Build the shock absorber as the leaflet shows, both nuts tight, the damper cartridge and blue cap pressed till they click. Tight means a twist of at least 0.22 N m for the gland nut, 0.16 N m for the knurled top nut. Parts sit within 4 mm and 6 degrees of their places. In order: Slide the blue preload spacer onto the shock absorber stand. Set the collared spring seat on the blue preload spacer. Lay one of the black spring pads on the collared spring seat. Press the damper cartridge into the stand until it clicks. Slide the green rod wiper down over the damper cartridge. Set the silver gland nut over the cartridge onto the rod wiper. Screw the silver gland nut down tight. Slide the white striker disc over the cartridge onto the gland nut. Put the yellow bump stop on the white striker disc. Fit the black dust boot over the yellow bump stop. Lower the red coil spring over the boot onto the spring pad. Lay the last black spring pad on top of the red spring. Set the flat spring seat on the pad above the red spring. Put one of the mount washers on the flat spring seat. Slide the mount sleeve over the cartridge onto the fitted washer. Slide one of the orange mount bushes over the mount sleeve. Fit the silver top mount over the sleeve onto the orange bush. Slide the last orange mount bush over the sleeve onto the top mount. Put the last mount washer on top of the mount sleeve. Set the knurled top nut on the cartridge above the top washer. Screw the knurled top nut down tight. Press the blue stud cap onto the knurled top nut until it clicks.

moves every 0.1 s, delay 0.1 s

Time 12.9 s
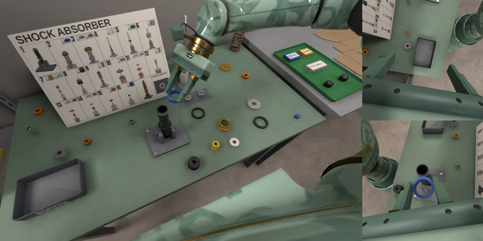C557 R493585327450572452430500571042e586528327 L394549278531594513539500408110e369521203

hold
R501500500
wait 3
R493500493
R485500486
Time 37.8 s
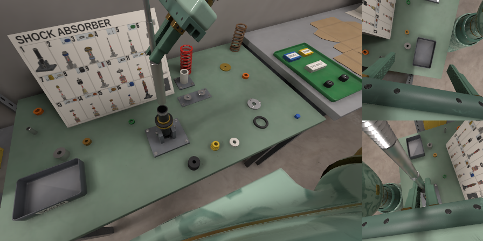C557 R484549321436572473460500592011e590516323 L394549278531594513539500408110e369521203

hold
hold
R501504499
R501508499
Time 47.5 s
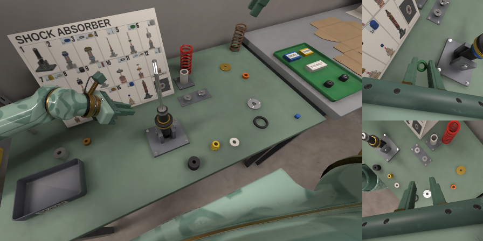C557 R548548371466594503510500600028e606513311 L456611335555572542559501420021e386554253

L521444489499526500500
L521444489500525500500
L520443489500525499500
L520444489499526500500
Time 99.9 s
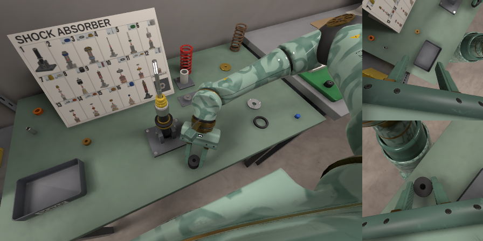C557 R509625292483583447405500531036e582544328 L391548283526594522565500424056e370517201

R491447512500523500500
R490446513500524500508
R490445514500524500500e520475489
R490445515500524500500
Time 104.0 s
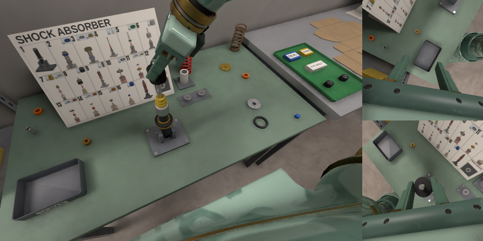C557 R483558320444583505509500600034e586509322 L391548283526594522565500424056e370517202

R501528500
R501518500
R501509500500500500508
R501502500500500500508
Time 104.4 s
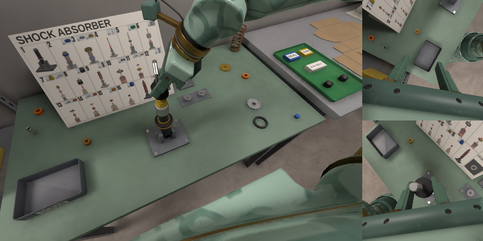C557 R483570321444583505509500600036e586514324 L390548283526594522565500424056e370518202

hold
R501499499500500500508
hold
hold
R501499500500500500518
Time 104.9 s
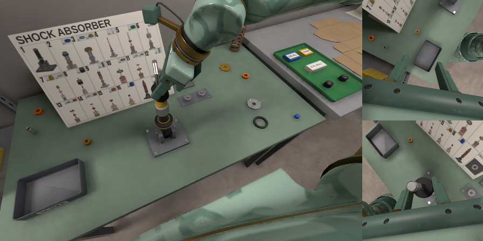C557 R484571320444583505509500600038e586515324 L391548283526594522565500424056e370518202

hold
R501498500500501500500
R507491501500504500500
R517484505501508501500
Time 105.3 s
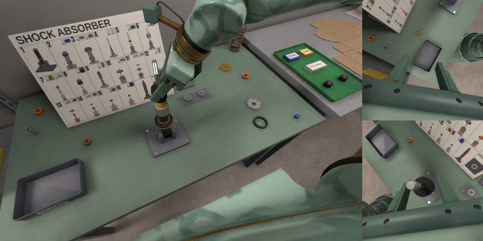C557 R484570321444583506511500599056e586515324 L391548283526594522565500424056e370518202

R531482515501514502500
R542484527500518502500
R544491539500520502500
R541500548501521502500e532512479
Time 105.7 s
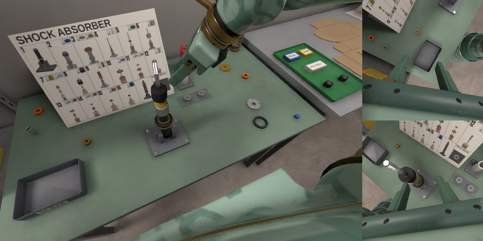C557 R499563330444581519532500595056e599516318 L390548283526594522565500424056e370518202

R534509553502521502500
R528513557502521501527
R522517559501521501500
R516520560502521502500
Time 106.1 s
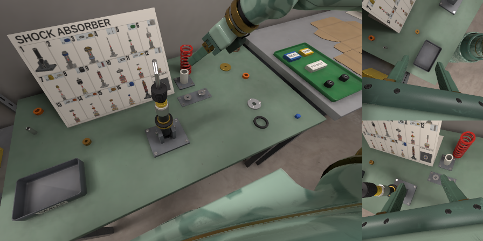C557 R513567353451579537560500580083e609521311 L391548283526594522565500424056e370517201

R510521561503522501500
R504522561503522501500e475502520
R498523561503521501500e468502523
R495524560503521501500e461506525
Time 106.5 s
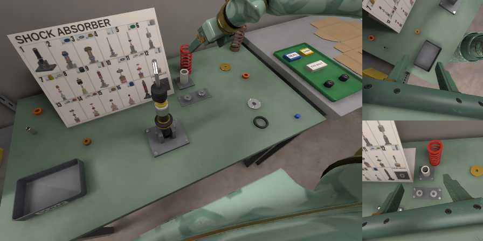C557 R516576380463577552582501557083e602523317 L391548283526594522565500424056e370517202

R490524558504522501500e453510526
R486524555504521501500e448513524
R481526553504521500500e438516522
R480525547504520500500
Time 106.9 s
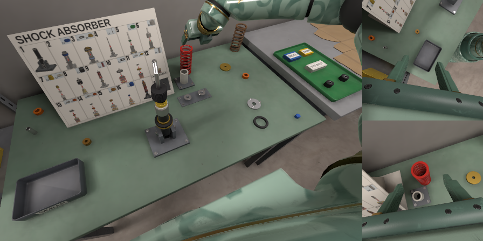C557 R511587405480574564596501529083e582527328 L391548283526594522565500424056e370517202

R483522534503516500500
R488518520502511500500
R494510509502505500500
hold
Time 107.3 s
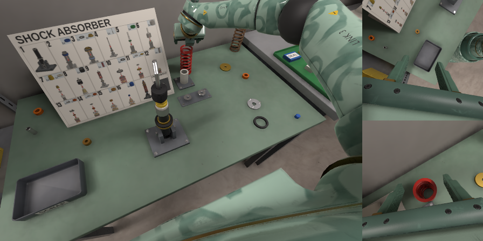C557 R505596418494573568600500508083e560535332 L391548283526594522565500424056e370517201

hold
hold
R500508498
R501515497
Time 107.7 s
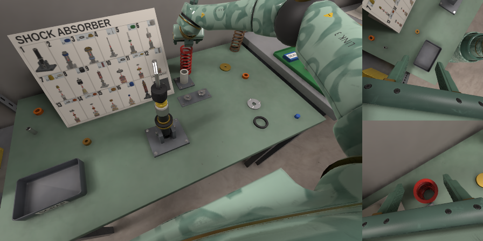C557 R505597418494572569600500508083e558536333 L391548283526594522565500424056e370517202

R501518497
R501517498
R500516498
R500514499500500500460
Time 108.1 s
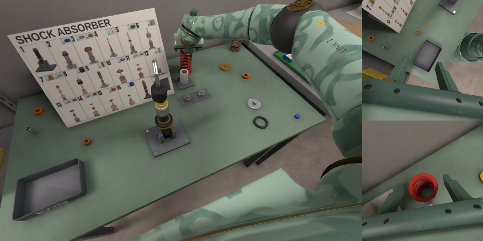C557 R505605417495572569600500508083e558540332 L391548283526594522565500424056e370517202

R500507500500500500460
R500502499500500500460
R500500499500500500460
R500500499500500500490
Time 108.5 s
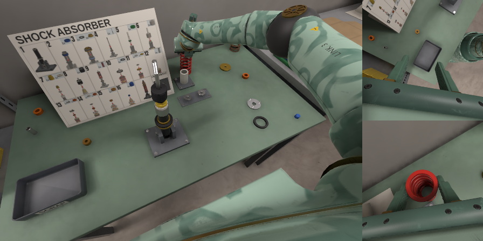C557 R505608417494572569600500508058e557542332 L391548283526594522565500424056e370517202

R500500499500500500490
R500500499500500500490
hold
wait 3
R500489499500497500500
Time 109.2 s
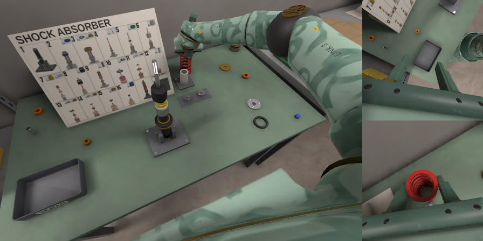C557 R505608417495572569600500508058e557542332 L391548283526594522565500424056e370517202

R501477497500493500500
R504462490500486501500
R507452481500479501500
R509448473501476500500e551470490
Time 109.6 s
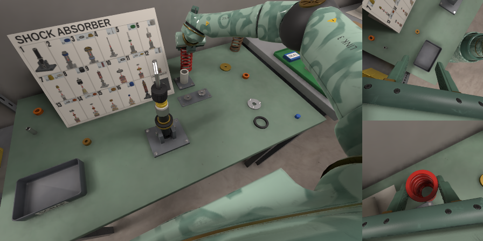C557 R506600415487572568598500519058e565537332 L391548283526594522565500424056e370517201

R509450467500474500500e550472485
R508453462500473501500e548477481
R507454459500474501500e544485479
R505455457500474501500e538489479
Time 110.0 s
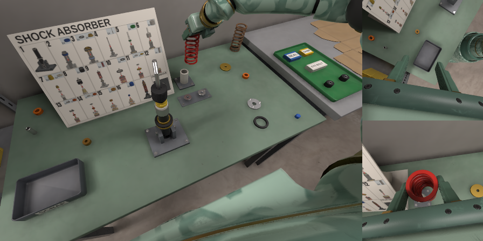C557 R510579401462572558584500555058e587525326 L391548283526594522565500424056e370517201

R502456455500473501500e532491480
R500456454501473501500e525493483
R498456452501473500500e519493484
R495458451500473500500e513492488
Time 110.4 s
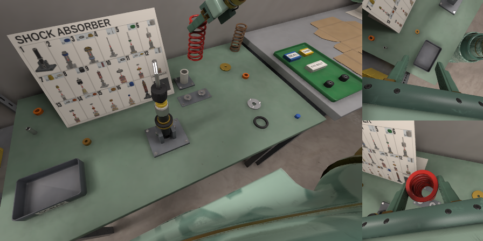C557 R511561382443572539557500582058e601521317 L391548283526594522565500424056e370517201

R492459451500473501500
R490460452500473501500
R487460451501473501500
R483460450501473501500
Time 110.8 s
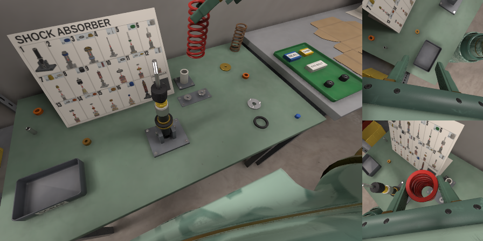C557 R508544361433573514520500598058e605518314 L391548283526594522565500424056e370517201

R481461450500473501500
R478464453500474501500
R475466454500474501500
R472469456500474500500e468479511
